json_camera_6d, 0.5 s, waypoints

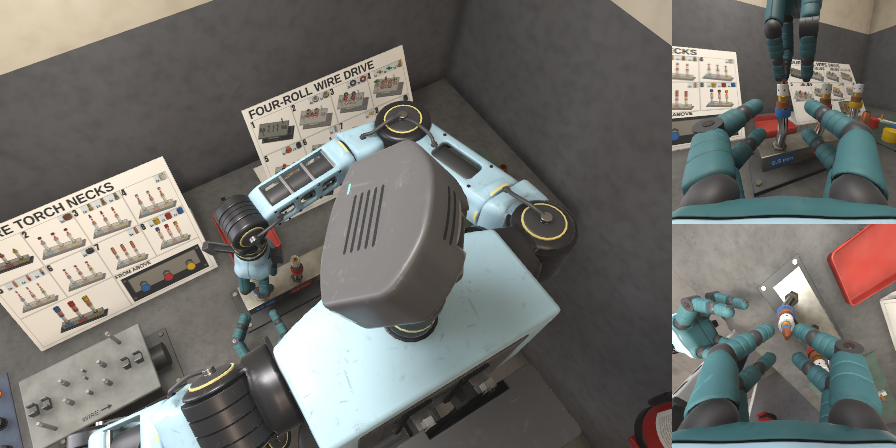R -146 106 982, 2 50 87, 12 -86 49, 18, tips 18 -17 131, 19 17 131, -19 17 131, -19 -17 131. L -153 192 1001, -11 -95 30, 99 -11 4, 42, tips 19 29 131, 19 -30 132, -19 -29 131, -19 29 131. Base. Camera 1079, -2 -50 -86
{"right": {"position": [-0.146, 0.106, 0.982], "rotation": [-0.993, -0.093, 0.073, 0.117, -0.863, 0.491], "gripper": 0.018, "thumb": [0.018, -0.017, 0.131], "index": [0.019, 0.017, 0.131], "middle": [-0.019, 0.017, 0.131], "ring": [-0.019, -0.017, 0.131]}, "left": {"position": [-0.153, 0.192, 1.001], "rotation": [0.003, -0.302, -0.953, 0.994, -0.107, 0.036], "gripper": 0.042, "thumb": [0.019, 0.029, 0.131], "index": [0.019, -0.030, 0.132], "middle": [-0.019, -0.029, 0.131], "ring": [-0.019, 0.029, 0.131]}, "base": [0.000, 0.000, 0.000]}

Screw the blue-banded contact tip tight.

{"right": {"position": [-0.150, 0.090, 0.990], "rotation": [-0.654, 0.662, -0.365, -0.756, -0.559, 0.341], "gripper": 0.018, "thumb": [0.018, -0.017, 0.131], "index": [0.019, 0.017, 0.131], "middle": [-0.019, 0.016, 0.131], "ring": [-0.019, -0.017, 0.132]}, "left": {"position": [-0.153, 0.192, 1.001], "rotation": [0.003, -0.302, -0.953, 0.994, -0.107, 0.037], "gripper": 0.042, "thumb": [0.019, 0.029, 0.131], "index": [0.019, -0.029, 0.131], "middle": [-0.019, -0.028, 0.131], "ring": [-0.019, 0.029, 0.131]}, "base": [0.000, 0.000, 0.000]}
